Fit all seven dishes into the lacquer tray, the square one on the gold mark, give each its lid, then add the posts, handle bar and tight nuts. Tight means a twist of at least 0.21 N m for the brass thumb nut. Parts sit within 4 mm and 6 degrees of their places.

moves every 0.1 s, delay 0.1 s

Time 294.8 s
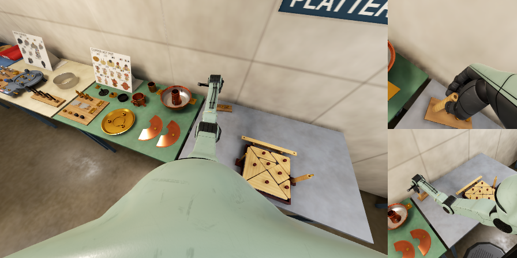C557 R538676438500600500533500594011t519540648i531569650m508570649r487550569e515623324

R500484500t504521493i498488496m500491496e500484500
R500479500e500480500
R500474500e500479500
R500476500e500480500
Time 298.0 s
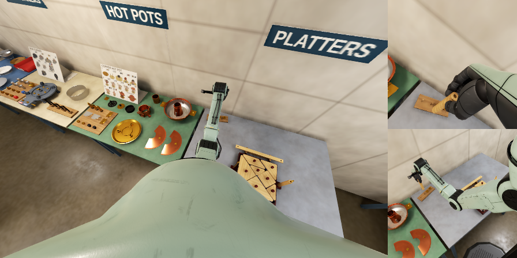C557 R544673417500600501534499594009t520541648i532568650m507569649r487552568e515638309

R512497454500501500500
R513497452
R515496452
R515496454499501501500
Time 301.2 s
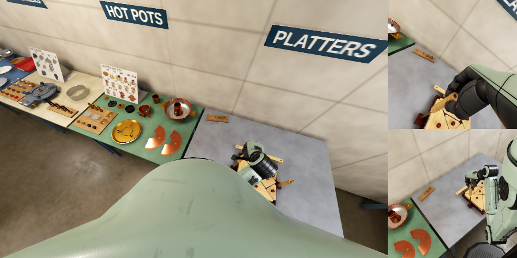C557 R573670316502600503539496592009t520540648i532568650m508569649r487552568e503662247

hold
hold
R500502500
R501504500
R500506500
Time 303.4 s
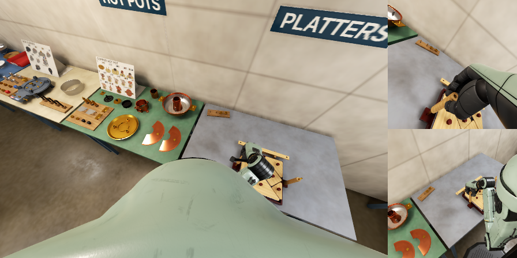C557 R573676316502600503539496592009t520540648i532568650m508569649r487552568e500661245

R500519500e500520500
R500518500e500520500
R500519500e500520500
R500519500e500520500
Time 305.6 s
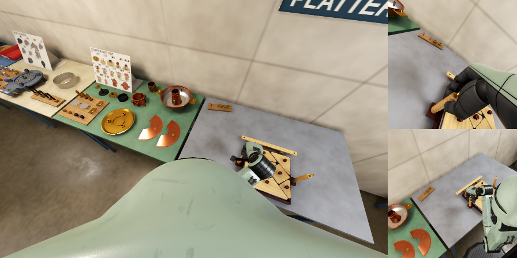C557 R573673316503600503539496592012t520539648i531569650m508570650r487552567e501662246

Ri500501500
Rt500499500i500501500m500501501
Rt500497500i500503499m500503500
Rt500493500i500509499m500509499r500498504
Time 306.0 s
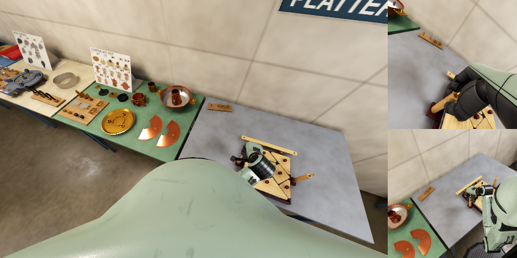C557 R573674316502600503539496592015t520537648i532572650m508572650r487552567e501662246

Rt500490500i499513499m500513499r500497507
Ri499510500m500509500r500497509
Rt499497501i500504501m500504501r500499507
Rr500500505
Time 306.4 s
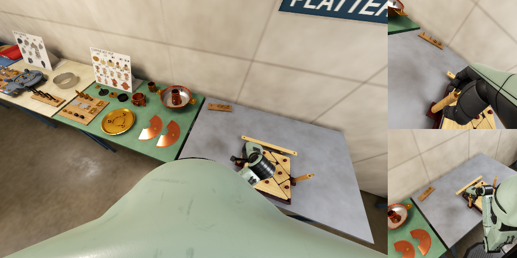C557 R573674316502600503539496592037t520528648i531584649m508584649r487549575e501662246

Rr500500503
hold
Rr500500501
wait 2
R500494500m500499500
R500488501
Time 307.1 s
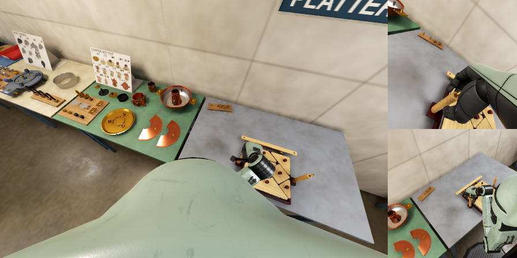C557 R573674316502600503539496592036t519528649i531584650m508584650r487549579e501662246

R500481500
R500475499
R500468499
R503465501
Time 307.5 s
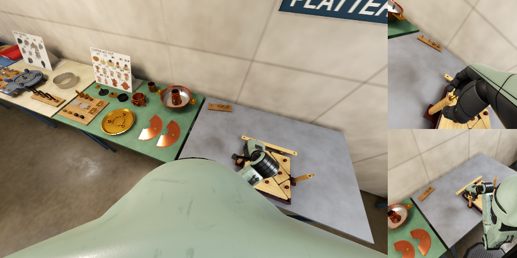C557 R573666315503600503539496592036t519529649i531584650m508583650r487549579e505662249

R518474510499499501500
R534488519
R542498522499498501500
R543503521499497501500
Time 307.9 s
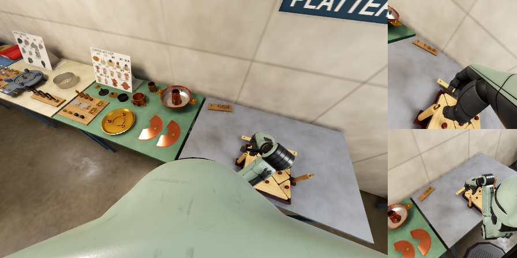C557 R579655318502600503539497592036t519529649i531583650m508583650r487549579e520659258

R543505521499498501500
R544506521499498500500
R542512521
R540518520500499499500
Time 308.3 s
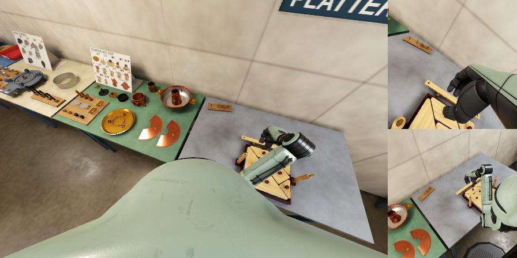C557 R600657329500600500535500594036t519529649i531583650m508583650r487549579e535653266

R537523519
R534526518
R531530518
R529534517
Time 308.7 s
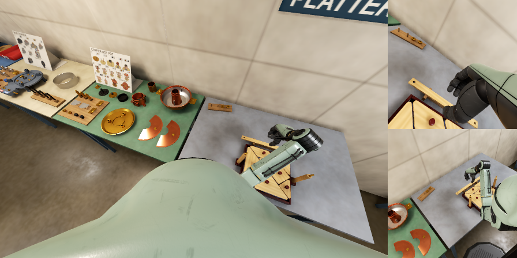C557 R616666337499600499534501594036t519529649i531583650m508583650r487549579e543648270

R523537513
R517537509
R508532504
R501526501
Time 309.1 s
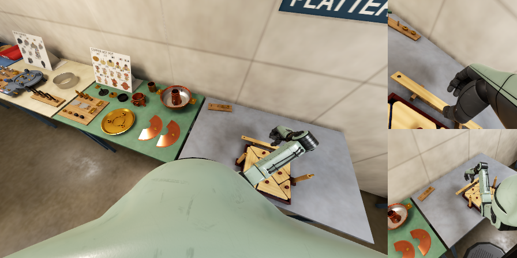C557 R626681343499600499534501594036t519529649i531583650m508583650r487549579e547646273

R499519500500500499500
R500512500
R501506500
hold
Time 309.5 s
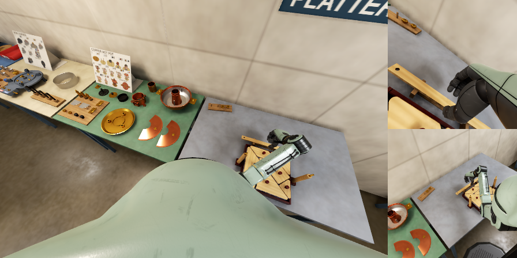C557 R627689344500600499534501594036t519529649i531583650m508583650r487549579e547646272

hold
hold
R500501500
R500502500
R500504501
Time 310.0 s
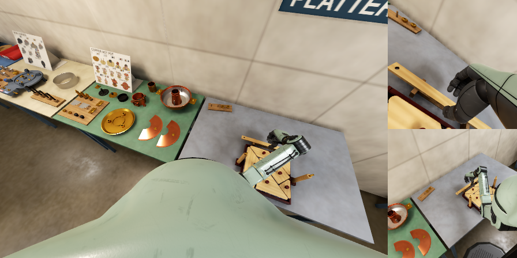C557 R627690344500600499534500594036t519529649i531583650m508583650r487549579e546647272

R500506501
R501508500
R501509500
R500508500
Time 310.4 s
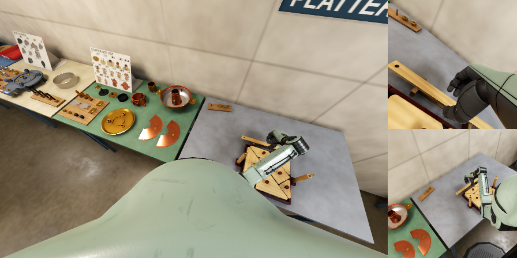C557 R627693344500600499534501594036t519529649i531583650m508583650r487549579e546647272

R499507500
R499505500
R499503500
hold
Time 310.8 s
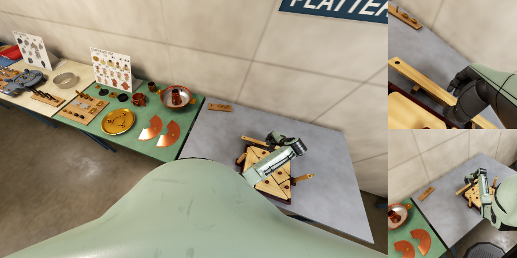C557 R627696344500600499534501594036t519529649i531583650m508583650r487549579e546647272

hold
hold
R500501500t500504500i499495500m500497500
R500502500t500506500i499493500m500495500
Ri500493500m500495500
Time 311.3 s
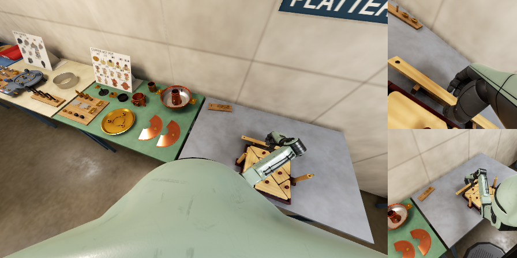C557 R627696344500600499534500594032t520530649i531581650m508581650r487549579e546647272

Rt500505500i500493500m500495500
Rt500502500i500493500m500495500
R500500500t500500499i500499499m500495500
Rt500505498i500495498m500499499
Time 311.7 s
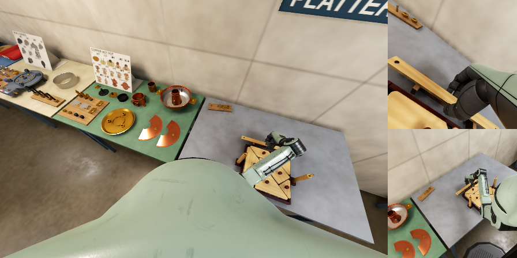C557 R627697344500600500534500594023t519533649i531575651m508576650r487549579e546647272

Rt501515497i499493498m500497498r500500498
Rt502522494i498490497m500494496r500500496
Rt502523493i498488496m500491496
Rr500500497
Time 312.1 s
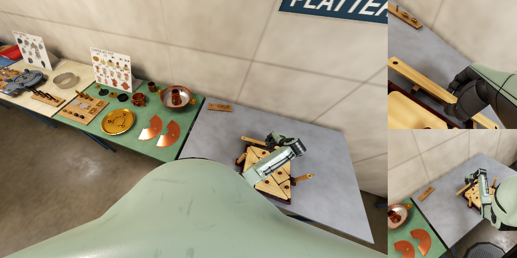C557 R627697344500600500534500594021t519535649i531574650m508576649r487549576e546647272

Rt503521494r500500497
R500499500r500500497
R500494500r500501497e500495500
R500486500r500501497e500487500
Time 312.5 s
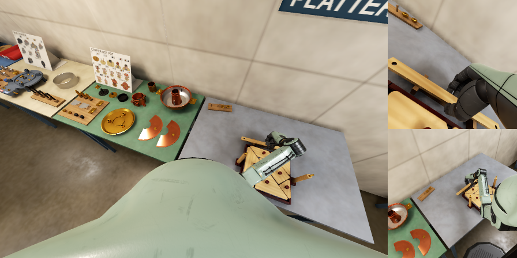C557 R627697344500600499534500594021t519535649i531574650m509576649r487549573e546647272

R500479500e500481500
R500475500r500501497e501479500
R500476500e501479500
R500479500e500479500
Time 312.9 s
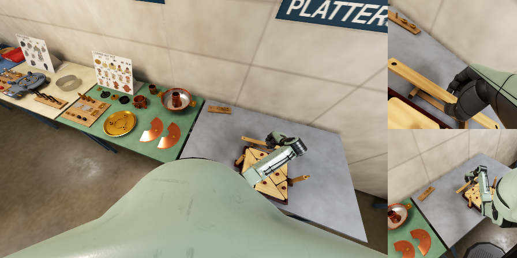C557 R627695344500600500534500594021t519535649i531574650m509576649r487550569e546648272

R500484500t504521494r500501499e500479500
R500492500e500487500
hold
hold
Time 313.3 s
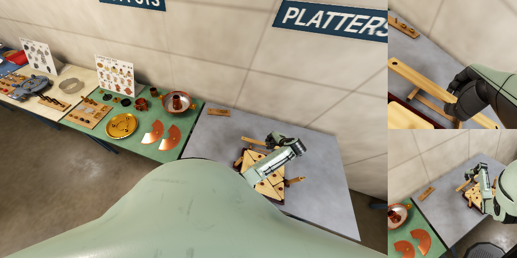C557 R627697344500600499534500594021t520535649i531574650m509575649r487552568e546647272

hold
hold
R498497498
R497494494
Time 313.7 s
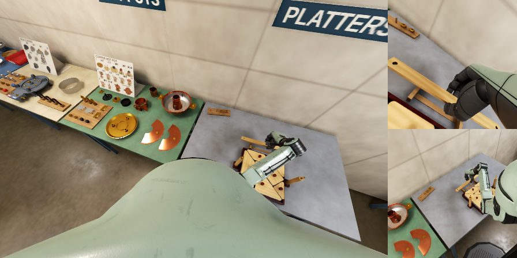C557 R627696344500600499534500594021t520535649i531574650m509575649r487552568e546647272

R496490490
R494486486501501500500
R492482481
R491478477500501501500
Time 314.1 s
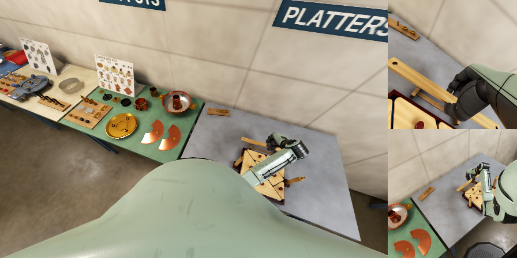C557 R625691339501600501535499594021t520535649i531574650m509575649r487552568e543649269

R490475474
R489473473500501501500
R489473472
R489475471499501501500
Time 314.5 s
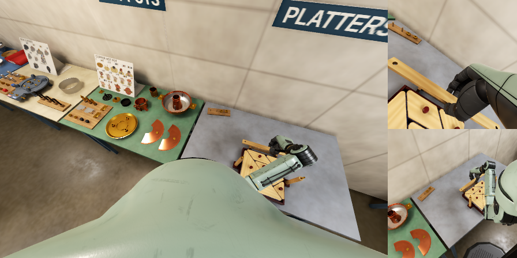C557 R621680327500600501536499593021t520535649i531574650m509575649r487552568e539652264

R489480469
R488486467
R488492467500500501500
R489495470
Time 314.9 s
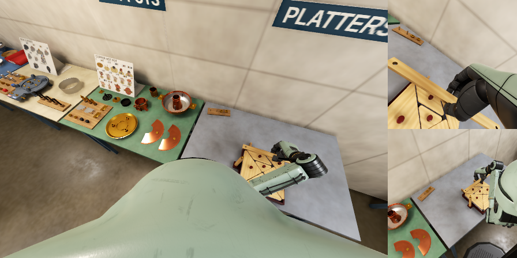C557 R615673314500600501537499593021t520535649i531574650m509575649r487552568e536654259

R490499474
R493501479499500501500
R495502486
R497501491
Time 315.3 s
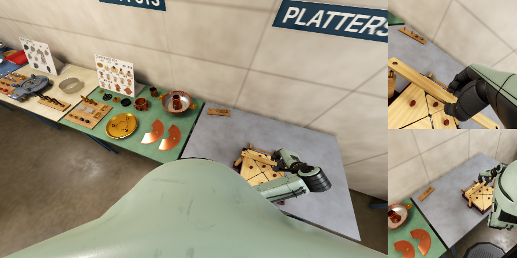C557 R612672303500600501537499593021t520535649i531574650m509575649r487552568e531656254

R498501496
hold
hold
hold
R500501500t504522494m499491497
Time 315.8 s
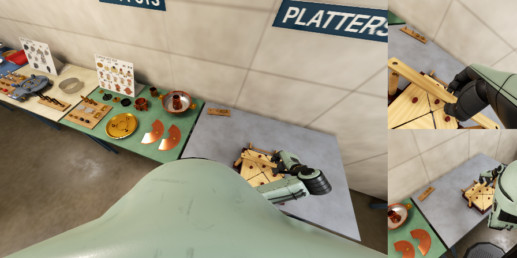C557 R611673302500600501537499593021t520535649i531574650m509575649r487552568e530657253

R500503500500500501500
R501504501
R501503501
R501502500499500500500
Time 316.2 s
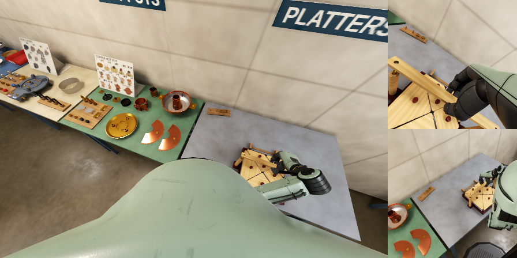C557 R611674302498600501537500593020t520535649i531574650m508575650r487552568e530657253

R500501500
hold
hold
hold
R499499500500499499500
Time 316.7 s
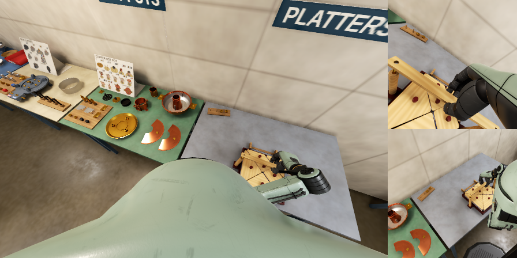C557 R611674302499600500537501593020t520535649i531574650m508575650r487552568e531657253

hold
R499500500500499499500
hold
hold
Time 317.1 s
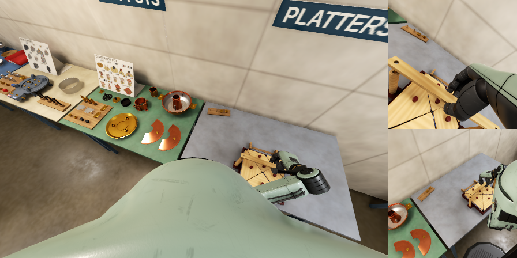C557 R611674302500600500536500593020t520535649i531574650m508575650r487552568e530657253

hold
R500501500
R500505500e501505500
R499508500e501508501
R499505500e501506501
hold
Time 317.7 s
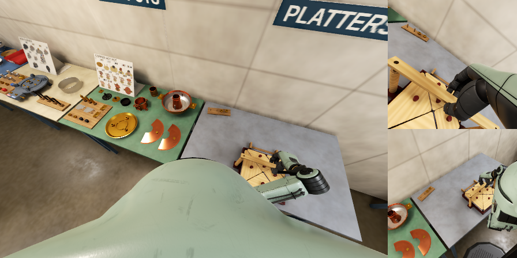C557 R611674302500600500536500593020t520535649i531574650m508575650r487552568e530657253

hold
hold
R500503500e501503500
R500510500e501509500
R500515500e501515500
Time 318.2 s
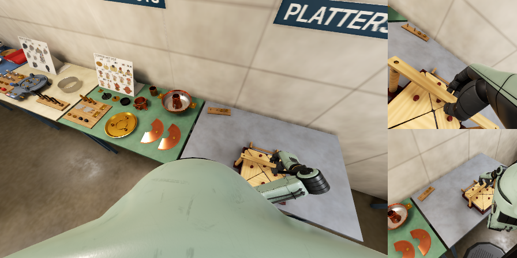C557 R611674302500600500536500593020t520535649i531574650m508575650r487552568e530656253

R500513500e501514500
R499511500e500509500
hold
Rt501517494i499493498m500497499
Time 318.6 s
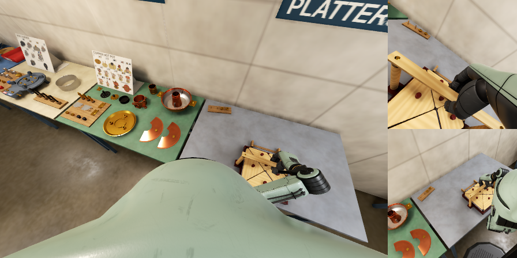C557 R611674302500600500536500593009t521541648i530569649m508569647r487552568e530657253

R501498502
Ri499494499
Rt500513496i499495499
Rt500509497i499496499m500502501r500500499
R501499502500499500500t500507498i500498500m500503502
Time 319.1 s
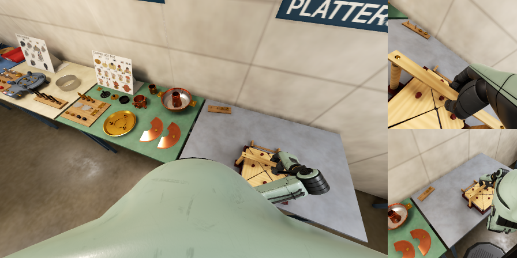C557 R611674302500600500536500593005t521542647i530568649m508566646r487552568e530657253

Rt499505499i500499500m500504502
Rt499504499m500503501
R501499502t499504499
Rt499504499i500499500m500502501
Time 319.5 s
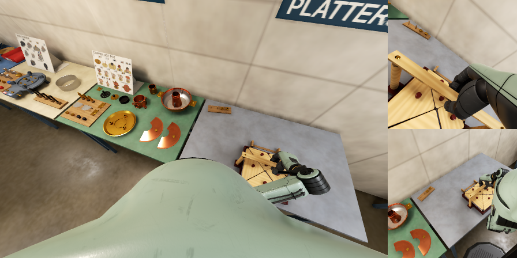C557 R611674302500600500535500594009t521541648i531568649m508570648r487552567e530657253

Rt499503499i499500500r500500501
Rt500502500i500500499m501500500
Rt500501500i500500499m500499499r500500499
Rt501500500i501501500m500500499r500500499
hold
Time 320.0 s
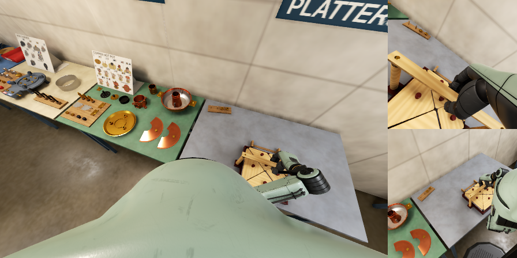C557 R611674302500600500535500594012t521539649i530569649m508570648r487552567e530657253

Rt500500499i500502500m500502500
Rt500499499i500503500m500503500
Rt499494500i500508501m500507501r500499503
Rt498489500i500512501m500510501r500497507
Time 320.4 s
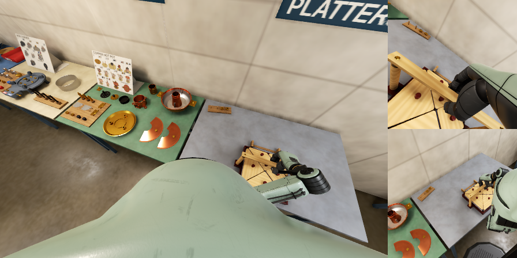C557 R611674302500600500535500594015t521537648i531571649m508572648r487552567e530657253

Rt498488500m500509501r500497508
Ri500506500r500498508
Rt500499500m500502501r500500506
Rt500503501
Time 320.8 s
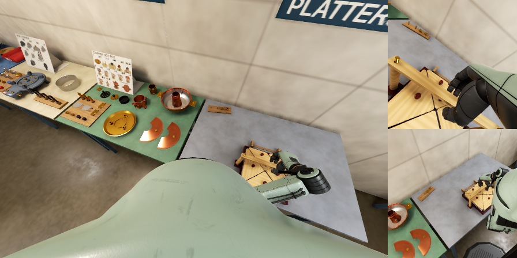C557 R611674302500600500535500594039t519525648i531583650m508583649r487548576e530657253

Rr500500502
Rr500500501
Rt500501500
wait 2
R500495500
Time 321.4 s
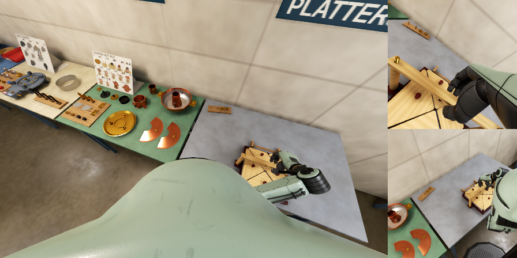C557 R611674302500600500535500594036t520528649i531583650m508583650r487548579e530657253

R500489499
R500482499
R500476501
R497472511
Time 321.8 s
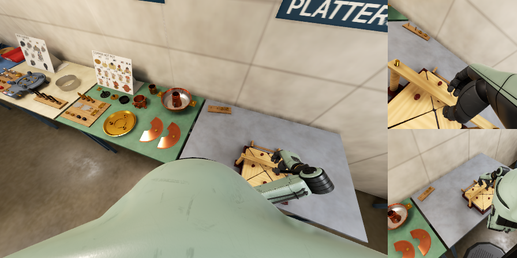C557 R611670302500600500535500594036t520528649i531583650m508583650r487548579e532656254

R494474523
R491484535
R488495543500499500500
R486501547
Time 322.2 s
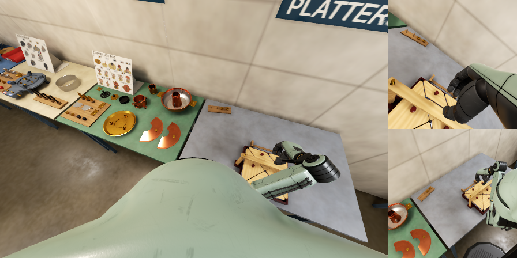C557 R609660311500600500535500594036t520528649i531583650m508583650r487548579e537654259

R486503547
R487503545501499500500
R488502543
R487503543
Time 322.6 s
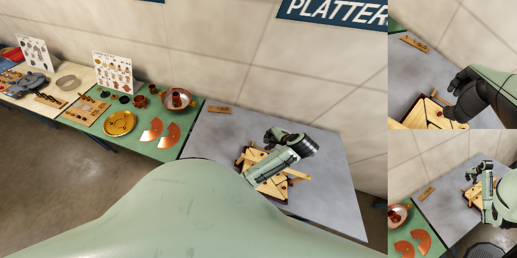C557 R604660329500600499534501594036t520528649i531583650m508583650r487548579e536653267

R486503544501499499500
R485504545
R485504546
R486504547501499500500
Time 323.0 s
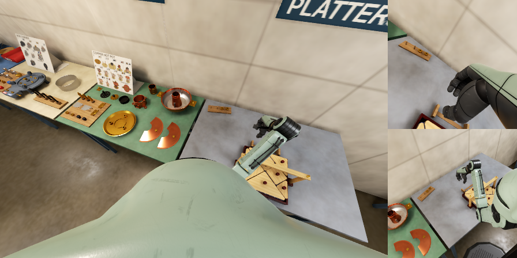C557 R597662351500600499533501594036t520528649i531583650m508583650r487548579e535651275

R486505547
R486507545
R485508544501499500500
R485510543
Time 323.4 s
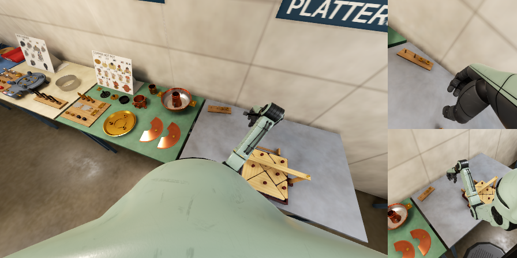C557 R590664371500600499532501595036t520528649i531583650m508583650r487548579e534647285

R487510544501499499500
R487510545
R487510545
R487510545501499500500
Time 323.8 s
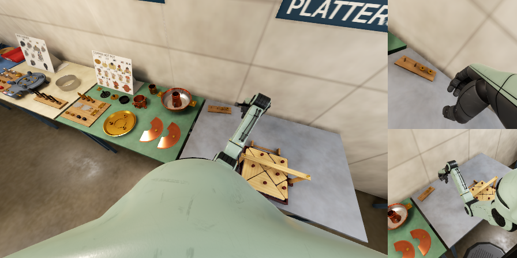C557 R584668391500600499530501595036t520528649i531583650m508583650r487548579e533642295

R488510545
R488510544
R486510543
R487509540501499499500
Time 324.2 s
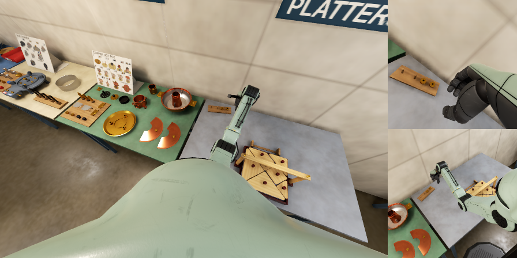C557 R578673411499600499529502596036t520528649i531583650m508583650r487548579e533633308

R488508537
R491507532
R494506525
R497505517
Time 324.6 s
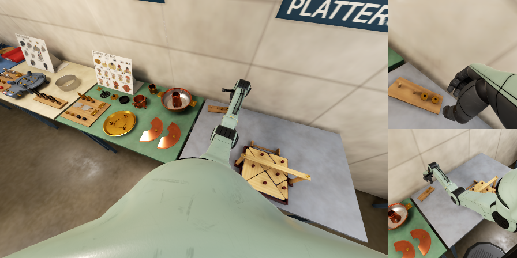C557 R573677427500600498528502596036t520528649i531583650m508583650r487548579e532622319

R498503510
hold
hold
R501500500
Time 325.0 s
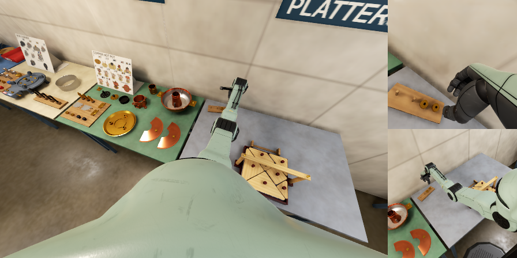C557 R572678432500600499529501596036t520528649i531583650m508583650r487548579e532617323

hold
hold
hold
R500505500e500505499
R500512500e500513499
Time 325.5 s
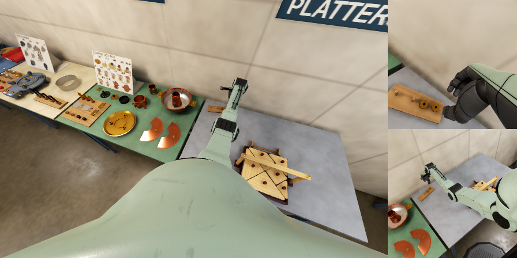C557 R572678432500600499529500596036t520528649i531583650m508583650r487548579e532617323

R500520500e500520499
R500525500e500523499
R500528500e500522499
R500525500e500521500
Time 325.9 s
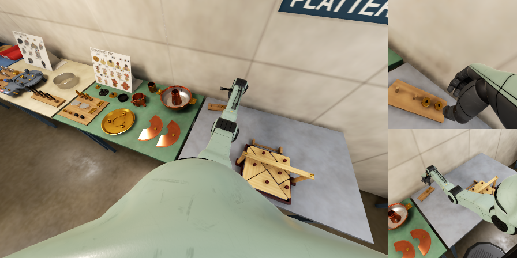C557 R572679432500600499529500596036t520528649i531583650m508583650r487548579e532617323

R500521500e500522499
R500517500e500523499
R499512500e500520499
R499505500
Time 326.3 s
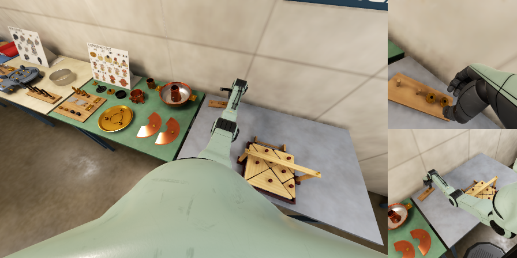C557 R572679432500600500529500596036t520528649i531583650m508583650r487548579e533617323

hold
hold
hold
hold
